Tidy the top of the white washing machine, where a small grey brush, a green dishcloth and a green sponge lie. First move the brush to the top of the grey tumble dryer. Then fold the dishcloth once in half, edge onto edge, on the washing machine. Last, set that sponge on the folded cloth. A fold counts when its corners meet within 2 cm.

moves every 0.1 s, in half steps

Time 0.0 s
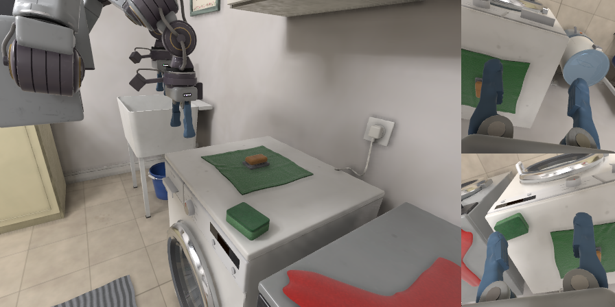C523 R469541382500600500449500586072e421447388 L442532450500600500449500586072e391455477

hold
B500495504
B499482514
B499469524
B498465527
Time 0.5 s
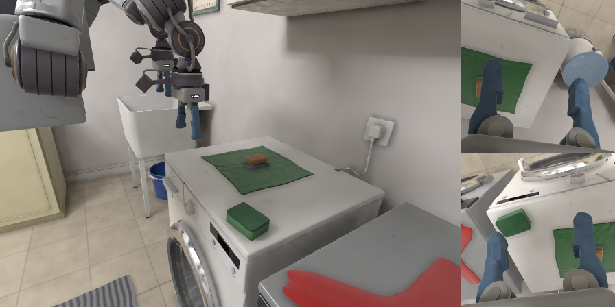C523 R474541379500600500445500583072e425447384 L444532446500600500445500583072e391455472

B499474521
B499486511
B499486511
B497476519
B496467525
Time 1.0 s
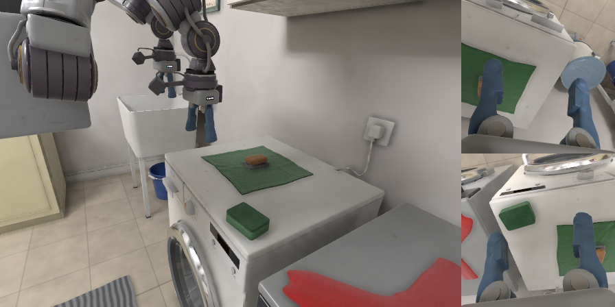C523 R481542375500600500439500580072e432447377 L447532440500600500439500579072e393455462

B497471522
B498484513
B498487510
B496479516
B494469524
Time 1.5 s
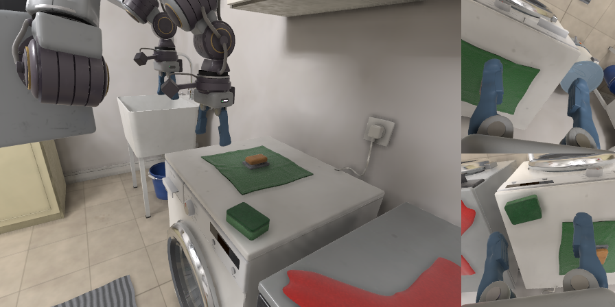C523 R488542371500600500435500576072e439447370 L450532434500600500435500576072e394455452

B494469524
B496480515
hold
hold
hold
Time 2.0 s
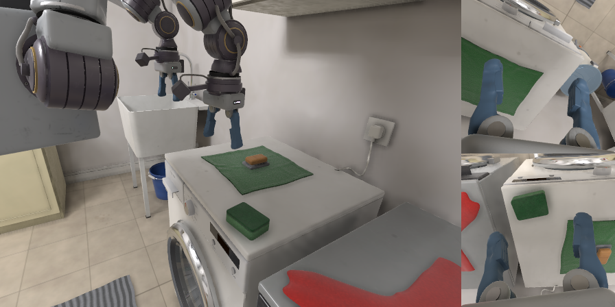C523 R492541368500600500432500573072e444447364 L451532429500600500432500573072e396455444

hold
hold
hold
R502506511501500498500 L502506505500506500500
R507512526503502497500 L506514513500516500494
R516524553504504495500 L513528528500532500500
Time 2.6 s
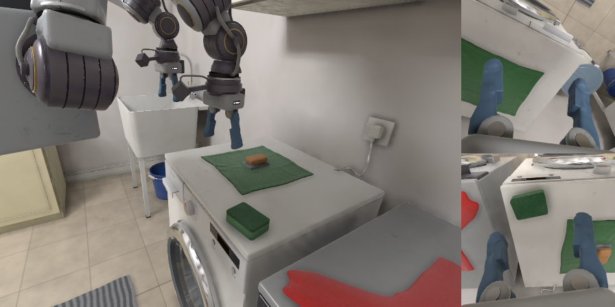C523 R492542370500600500432500573072e444447365 L452533430500600500434500575072e396456445

R526534580507506492500 L518542543500548500489
R532546604508506490500e547522539 L524556556500562500500
R534554621511506487497e556528540 L527566566500572500489
R537558629512508485500e561532538 L532572569500578500500
R537558635512508485500e562538540 L531574571501582498494
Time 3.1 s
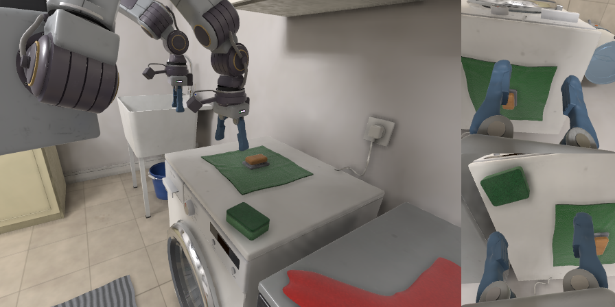C523 R498551388507600504435501576072e453452372 L456543440499600499467500595056e401460446

R539558636514508486500e563546543 L532574574501584498500
R538558638514508486500e560552546 L532574574501584498494
R537560635514510484500e552562556 L532574574501584498500
R539560636514510484500e547568558 L532574574501584498493
R537560635513510483500e540576560 L532574574501584498500
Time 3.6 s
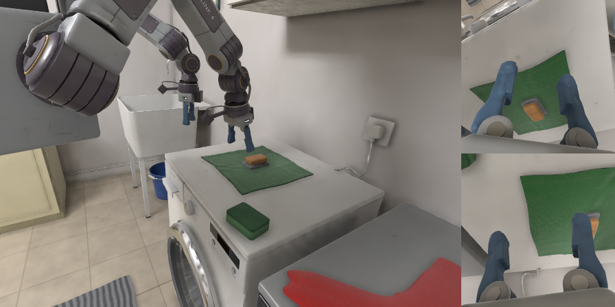C523 R506562413516598511440501580069e464462381 L462558454499600499522501598041e410469448

R539558636512508485497e541584556 L533574572501584498493
R539558636512508485500e535594556 L533576572503584499500
R538558634514508486496e531602554 L531574571503584499495
R536556627512508485500e521606553 L530570569501578498500
R533552617512508485500 L528564562501572498500
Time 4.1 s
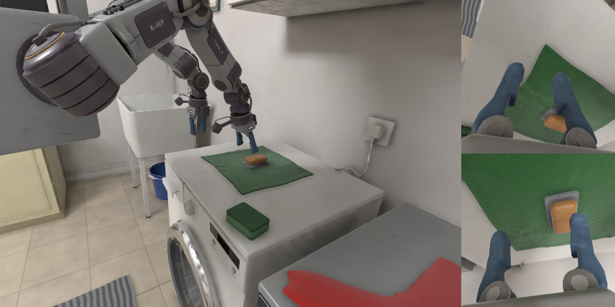C523 R513573439526595516444501583065e471480392 L468572468499600500570501571031e417482450

R527540593509506488500 L522550549501556498500
R520530567507506492500 L515536533501542498500
R511516540 L509522521
R506508519503502497500 L505512510500512500497
hold
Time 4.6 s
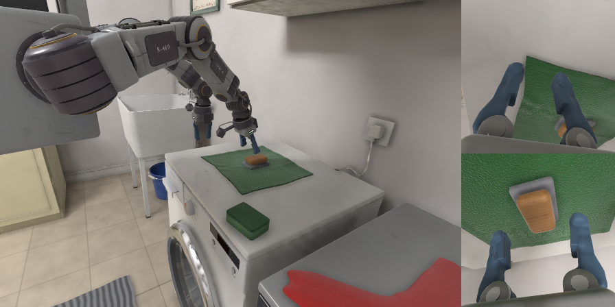C523 R517579452531593519447500585065e471493398 L471579475500600500587500550031e420491452

hold
L500500500
hold
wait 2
R506508502
R512516507
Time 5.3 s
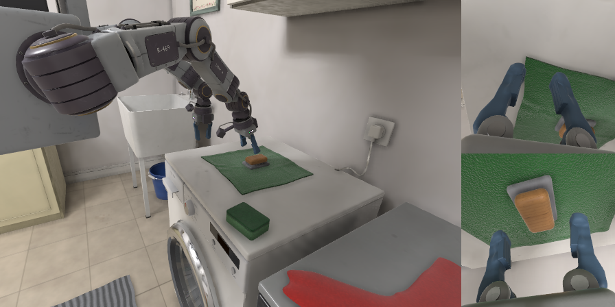C523 R517579452532593520447500585065e471494398 L471579475500600500587500549028e420492452

R524532511
R530544516500502500500
R532554516
R529556515
R523550513
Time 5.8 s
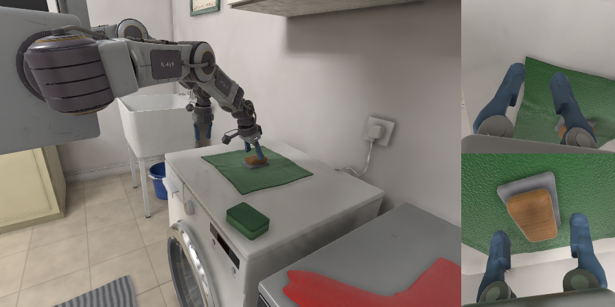C523 R522587455531593519448500585065e474507398 L471579475500600500587500549028e420492452

R516540508501500498460
R509528505501500498460
R506516502501500498460
R502508501502500501460
R500504500500500500460
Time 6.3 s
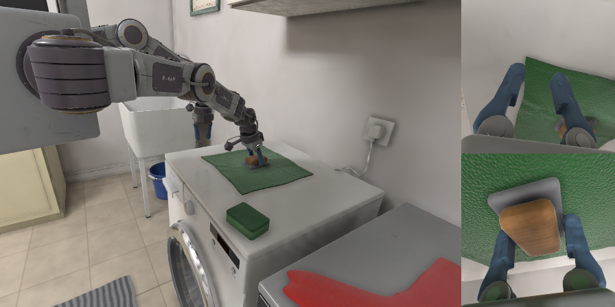C523 R524593456532593519448500585049e474516398 L471579475500600500587500549028e420492452

R500502500500500500490
R499504502500500500490
R500502500500500500490
R500502500500500500490
R498494499
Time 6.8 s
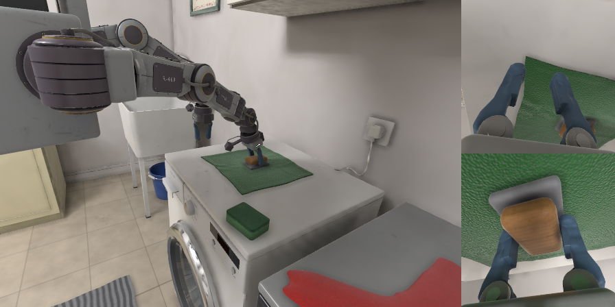C523 R524592456532593519448501585044e474516398 L471579475500600500587500549028e420492452

R496482499
R497460497
R499438491
R504424482
R506420472
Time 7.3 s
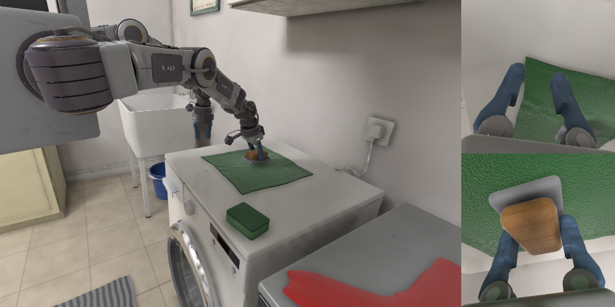C523 R524585455532593519448500585044e474506398 L471579475500600500587500549028e420492452

R506434472
R504450478
R503472486
hold
hold
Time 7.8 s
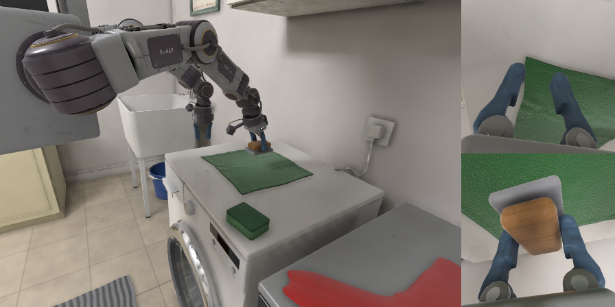C523 R525576451532593519448500585044e475495396 L471579475500600500587500549028e420492452

hold
hold
R506498489
R514500475
R528500448
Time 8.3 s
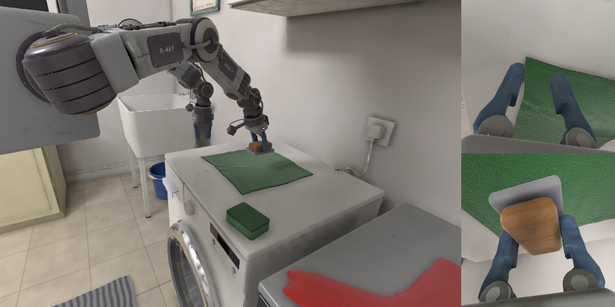C523 R526576449532593519448500586044e475494395 L471579475500600500587500549028e420492452

R542502422
R553502398
R561500382
R567500373
R568502370
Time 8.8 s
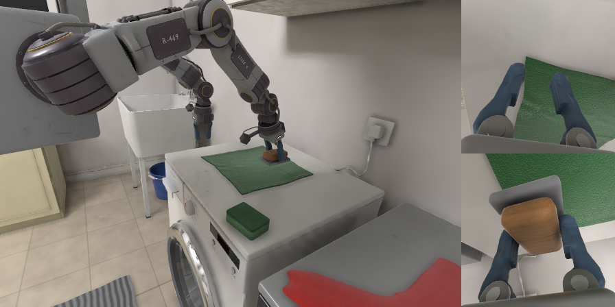C523 R537576429532593519448500585044e482487387 L471579475500600500587500549028e420492452

R569502368
R568502370
R569502368
R569502368
R569502368
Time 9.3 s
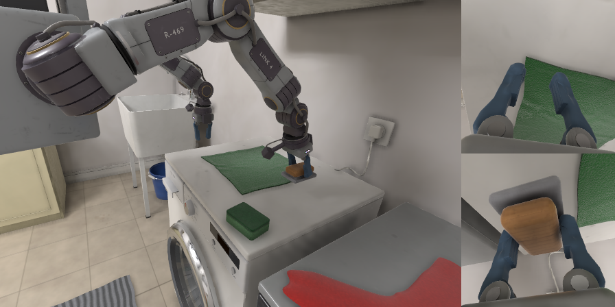C523 R551576404532593519448500585044e491483374 L471579475500600500587500549028e420492452

R567504367
R569502368
R569502368
R569502368
R569502368
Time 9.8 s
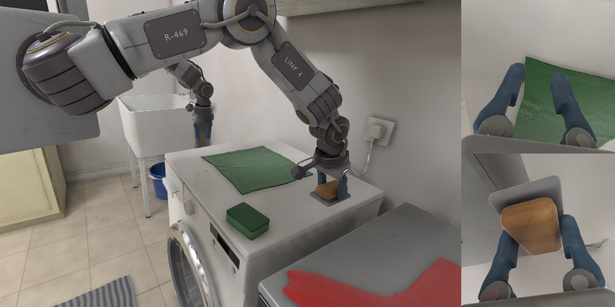C523 R563577381532593519448500585044e499486360 L471579475500600500587500549028e420492452

R569504368
R568504370
R561512382
R553522398
R541544426
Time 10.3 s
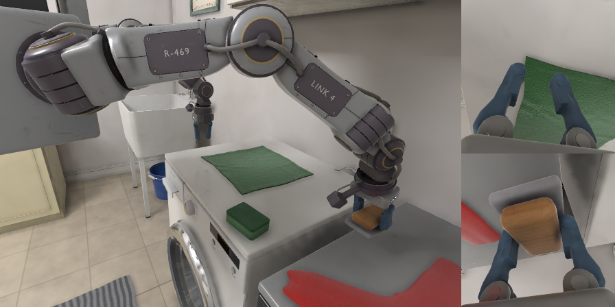C523 R576579356531593519448500585044e504496345 L471579475500600500587500549028e420492452

R532562450
R521574474
R511574487
R506562496
R502548501501500498520
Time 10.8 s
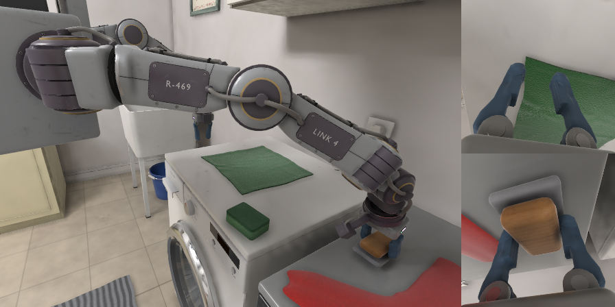C523 R579592351531593519448500585044e505513341 L471579475500600500587500549028e420492452

R501530503
hold
R500508500
hold
hold
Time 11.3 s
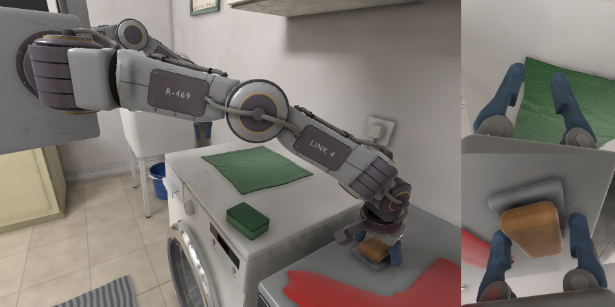C523 R579595351532593519448500585064e505517340 L471579475500600500587500549028e420492452

hold
hold
R499486502
R497470501
R496442500 L503502499
R489422502500498500500 L503502497
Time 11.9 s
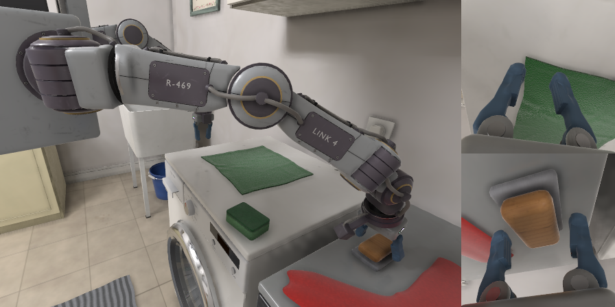C523 R579591351532593519448500585064e505512341 L471579475500600500587500549028e420492452

R470422517497486501500 L504504495
R451436535492472504500 L503504493
R424458559488454504500 L503504493
R405474578483442504500 L503506491
R392486590481432506500 L505506491
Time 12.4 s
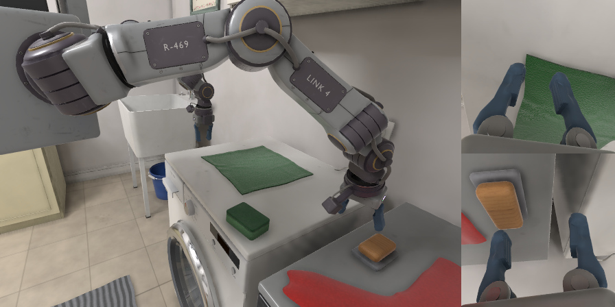C523 R567580360526594521429504570064e504493348 L472580473500600500587500549028e421492451

R385492596478428507500 L506508489
R383496597478426507500 L507508488
R382500599478426507493 L507510486
R382504599478426507500 L509510486
R382506599478424507484 L509510486
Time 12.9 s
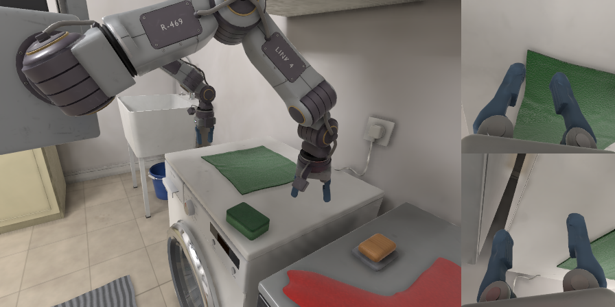C523 R546579379514598517405509529056e495483366 L473582471500600500587501549028e422494450

R381510601478424507500 L509508488
R382514599480424508487 L506506489
R382518599480426508500 L505506491
R384520598480426508488 L505504491
R388518593480430508500 L505504493
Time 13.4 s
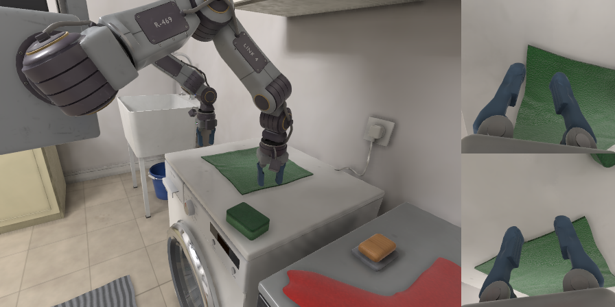C523 R526581396505599509401506484035e483481384 L474583469500600500587501549028e423496449

R398518584481436506494e434510563 L502504494
R420514566485448505500e451504539 L501504496
R441510549490462503500e471500519
R466504528495478502500e487496506
hold
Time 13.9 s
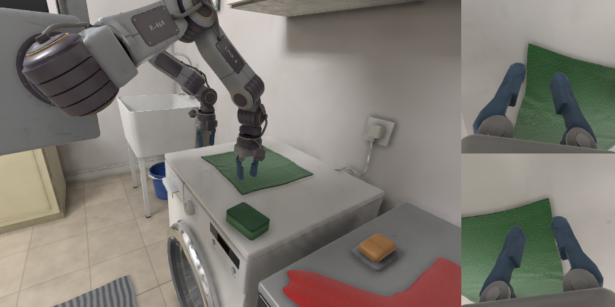C523 R510583409500600500413500451029e473482392 L475584468500600500587500549028e423496449

R493500506
hold
hold
hold
R500510500 L500508500
R500522500e511512498 L500520500
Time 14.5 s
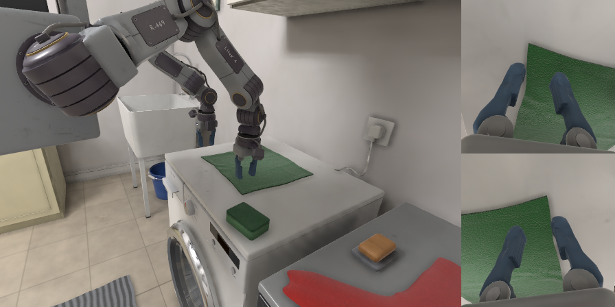C523 R510584409500600500413500451029e474482392 L475584468500600500587500549028e423496449

R500542500e522526498 L500540500
R500556500e526536499 L500556500
R500558500 L500560500
R500552500 L498554499
R500542500 L499544497
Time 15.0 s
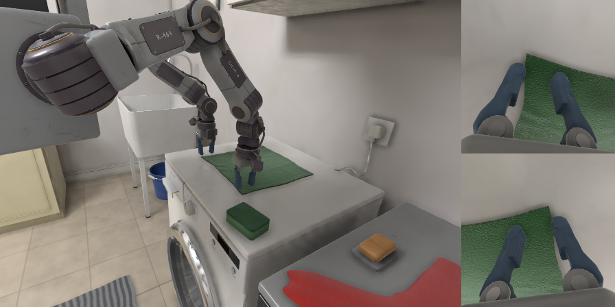C523 R510593409500600500413499451029e478488392 L475593468499600499587501549028e424504449

R500534500501500498491 L501534498501500498492
R498522499 L500522500
R498512499500500500481 L498512499501500498490
R495508496 L493508495500500500490
R489508494499500502490 L489508494499500502491
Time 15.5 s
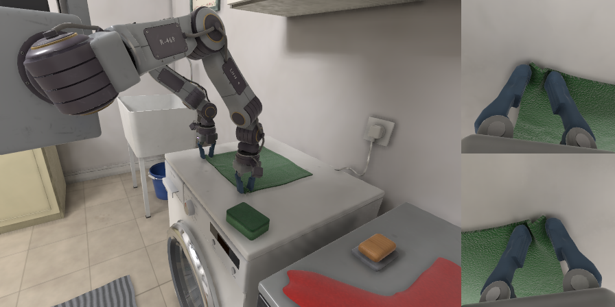C523 R511597410501600500413501451013e478491392 L475596469501600500587499549014e424507449

R488508493499500502494 L489508494499500502493
R489506494499500502495 L489506494499500502495
R491506495499500502495
hold
hold
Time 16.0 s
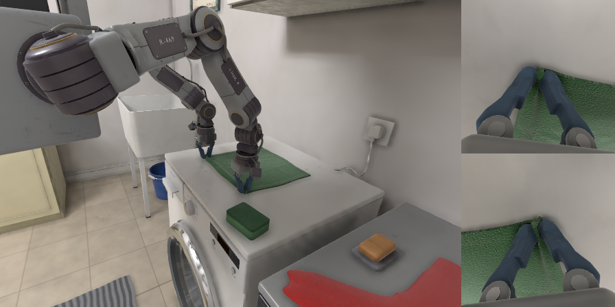C523 R510597409500600500413500451004e478491392 L475597468501600500587499549005e424506449

R495504496
R491494495 L491494495
R486480491 L486480493499500502490
R477458487 L477458487
R470438482e478432485 L468438484
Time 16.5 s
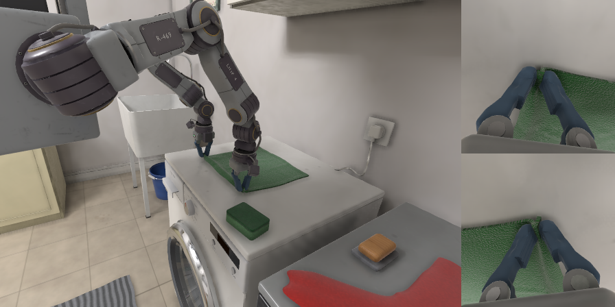C523 R507593408500600500413500451004e477488392 L472593467500600500587500549005e424502449

R454424474e472412472 L454422474
R437416464e465398461 L434414465e464380499
R421410455e458392452 L421408455e451374501
R413408453e449392442 L414404451e439376497
R414408451e440400443 L414406451499502502500e435384491
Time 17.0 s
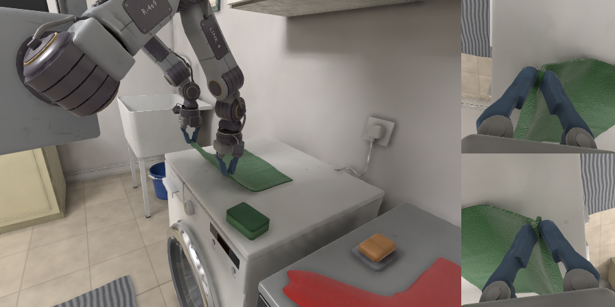C523 R495577401500600501413501451004e470470385 L460577460501600500587499550004e417480449

R419414453e433412445 L419412453
R434430460e438432455 L433430462
R451450471497500501500e451452465 L450448473
R470470482 L470468484
hold
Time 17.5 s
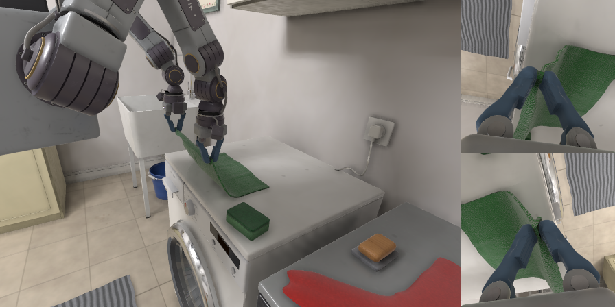C523 R484565394500600500413500451004e459457377 L449565454501600500587499549004e407465446

hold
hold
hold
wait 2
R511500506 L511500504
R526504512 L526502512
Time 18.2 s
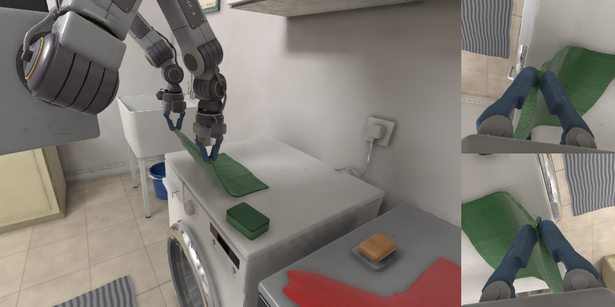C523 R484565395500600500413500451004e459456376 L449565454500600500587500549004e406464446

R550512525501500496500 L552512526501500498500
R571524537503500493500 L573524538504500495500
R585538547506500489500 L589536548505500491500
R588548550507500488500 L594548550507500488500
R585556547507500488500 L589556548507500486500
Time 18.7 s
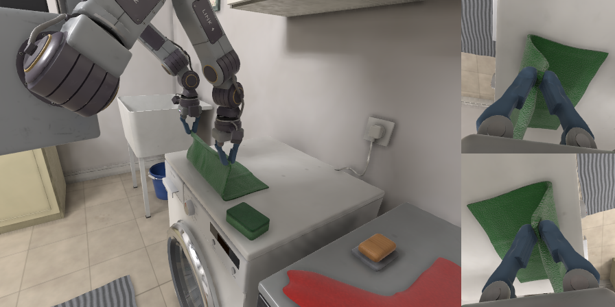C523 R498571402504600502413505451004e466463381 L464570462504600502587496549004e414473447

R578560542507500488500 L582562543507500486500
R571564539507500488500 L573564540507500488500
R566564535506500489500 L568564536507500488500
R558560532506500489500 L560560533506500489500
R552554528505500491500 L555556529505502491500
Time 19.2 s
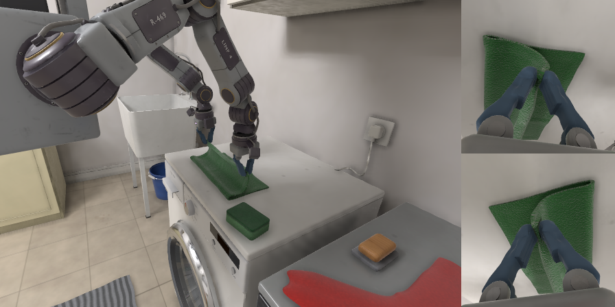C523 R511583409511599506414512451004e475476386 L477582469510599506586488549004e421490449

R548550526505500491500 L550552527505500491500
R546546526505500493500 L548548526
R539540521 L541542522505500493500
R532534518504500495500 L533536519
R521522512 L523524513
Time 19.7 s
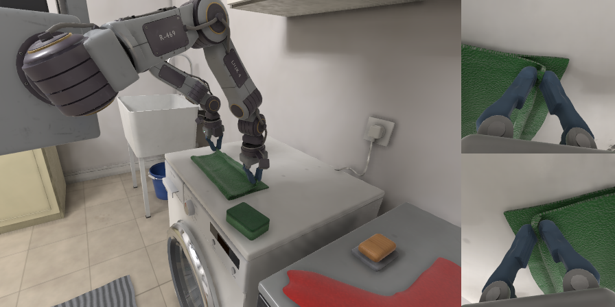C523 R519591414514599508414516451004e480486388 L485590474514599508586484549004e424506449

L512514507501500496500
hold
hold
hold
hold
R500500500500500500532 L500500500500500500532
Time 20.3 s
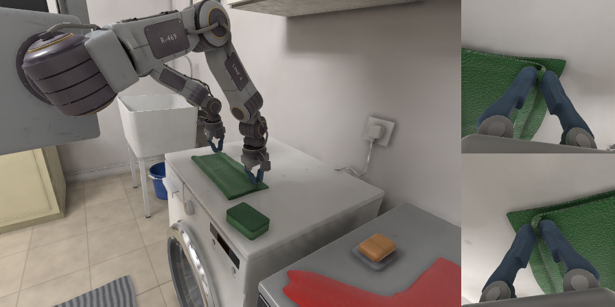C523 R520592414515598509414517451004e481488389 L486592474515599508586483548004e424509448

hold
hold
hold
hold
hold
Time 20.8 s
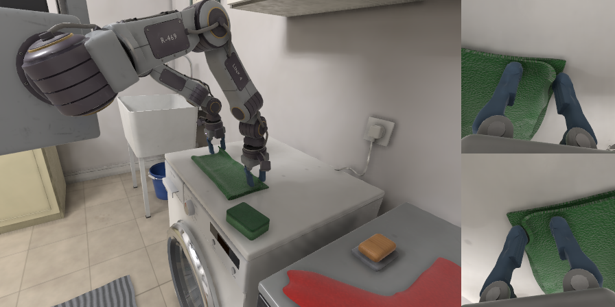C523 R520592414515598509414517451031e481488389 L486592474515599508586483549036e424509448

hold
hold
R502498501 L502498501
R504490501 L504490501
R507478503 L507478505
R511458504 L511458506
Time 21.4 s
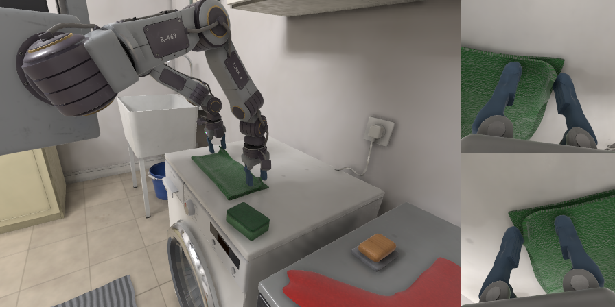C523 R520590414515598509414517451036e481487388 L486590474515599508586483548036e424509448

R514440503500500500504 L511438511
R511436489497498501500 L498424512
R502444467497494503512 L476420512
R488464436495490507500 L445420511
R477482408494488511510 L416424509
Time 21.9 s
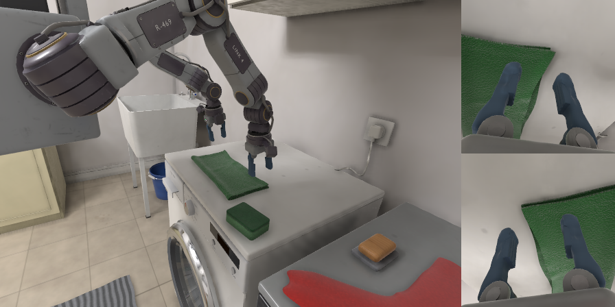C523 R521580411514599508415516449048e479479385 L485577477515598509586482548036e423496450

R468494386491486512500 L397424508e437364521
R463498375491484512512 L388426507e427372518
R462500368491482512500 L392430504e425388512
R460500368491484512511 L401438503e429408508
R461500375491484512500 L422454503
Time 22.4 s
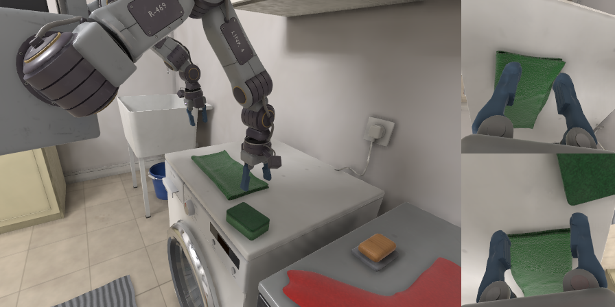C523 R515579388506600504420507440068e480472378 L465563478516598509586482548036e410472453

R465502387491486512504 L444468502
R473500413493488508500 L467482503
R481500437495492507500
R488500463
hold
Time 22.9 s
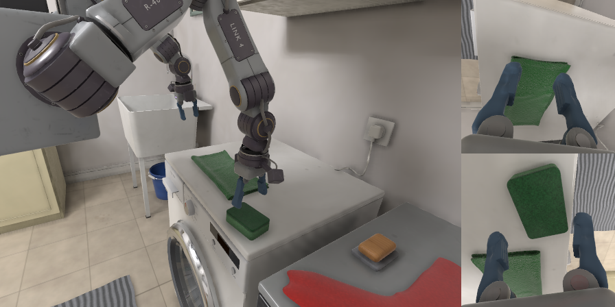C523 R510579372501600501424501435072e482469374 L458559478515598508586483548036e405467453

hold
hold
hold
R500510500
R499520502
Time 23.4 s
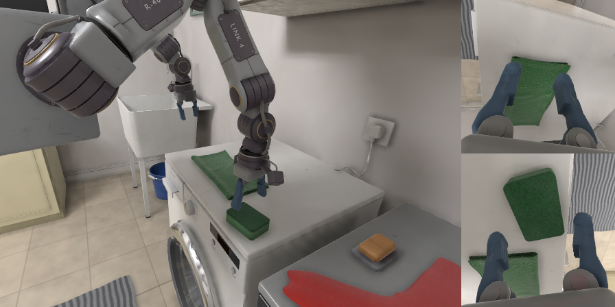C523 R510580370500600500425500434072e482470373 L458559478515599508586483548036e405467453

R499540504
R498556506
R498566506500498500500
R498566506
R499556502
